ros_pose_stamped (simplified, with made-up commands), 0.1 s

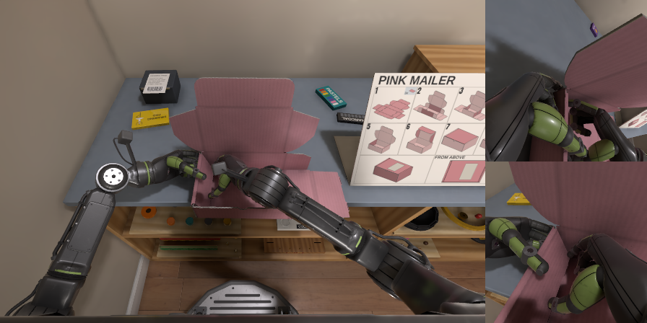R 424 81 30, 0 62 -79, 100 0 0, 51, tips 15 3 124, 14 94 125, 6 44 74, -10 40 66, -21 39 60. L 448 99 68, -10 -98 -14, -90 3 44, 68, tips 15 8 123, 15 -105 123, 6 -44 75, -10 -40 66, -21 -39 60. Base. Head 0 54. Camera 95 1 571, 59 0 -81, 0 -100 0
right_pose: {position: {x: 0.4237, y: 0.0812, z: 0.0303}, orientation: {x: -0.669, y: -0.668, z: -0.231, w: 0.230}}
right_gripper: {position: 0.0507}
right_thumb: {thumb_x: 0.0149, thumb_y: 0.0032, thumb_z: 0.1242}
right_index: {index_x: 0.0143, index_y: 0.0939, index_z: 0.1247}
right_middle: {middle_x: 0.0060, middle_y: 0.0438, middle_z: 0.0744}
right_ring: {ring_x: -0.0097, ring_y: 0.0402, ring_z: 0.0658}
right_little: {little_x: -0.0214, little_y: 0.0392, little_z: 0.0596}
left_pose: {position: {x: 0.4483, y: 0.0988, z: 0.0677}, orientation: {x: 0.620, y: -0.430, z: 0.315, w: 0.575}}
left_gripper: {position: 0.0678}
left_thumb: {thumb_x: 0.0147, thumb_y: 0.0083, thumb_z: 0.1226}
left_index: {index_x: 0.0154, index_y: -0.1053, index_z: 0.1234}
left_middle: {middle_x: 0.0062, middle_y: -0.0438, middle_z: 0.0745}
left_ring: {ring_x: -0.0098, ring_y: -0.0400, ring_z: 0.0658}
left_little: {little_x: -0.0212, little_y: -0.0392, little_z: 0.0595}
base: {forward: 0.0000, left: 0.0000, turn_left: 0.000}
head: {pan: -0.002, tilt: 0.940}

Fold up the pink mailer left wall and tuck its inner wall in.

right_pose: {position: {x: 0.4232, y: 0.0897, z: 0.0274}, orientation: {x: -0.668, y: -0.668, z: -0.231, w: 0.231}}
right_gripper: {position: 0.0496}
right_thumb: {thumb_x: 0.0151, thumb_y: 0.0036, thumb_z: 0.1243}
right_index: {index_x: 0.0153, index_y: 0.0919, index_z: 0.1257}
right_middle: {middle_x: 0.0061, middle_y: 0.0439, middle_z: 0.0748}
right_ring: {ring_x: -0.0098, ring_y: 0.0401, ring_z: 0.0655}
right_little: {little_x: -0.0211, little_y: 0.0394, little_z: 0.0596}
left_pose: {position: {x: 0.4463, y: 0.0972, z: 0.0687}, orientation: {x: 0.627, y: -0.419, z: 0.319, w: 0.573}}
left_gripper: {position: 0.0715}
left_thumb: {thumb_x: 0.0157, thumb_y: 0.0123, thumb_z: 0.1226}
left_index: {index_x: 0.0155, index_y: -0.1053, index_z: 0.1234}
left_middle: {middle_x: 0.0062, middle_y: -0.0438, middle_z: 0.0736}
left_ring: {ring_x: -0.0099, ring_y: -0.0400, ring_z: 0.0662}
left_little: {little_x: -0.0205, little_y: -0.0393, little_z: 0.0591}
head: {pan: -0.005, tilt: 0.939}
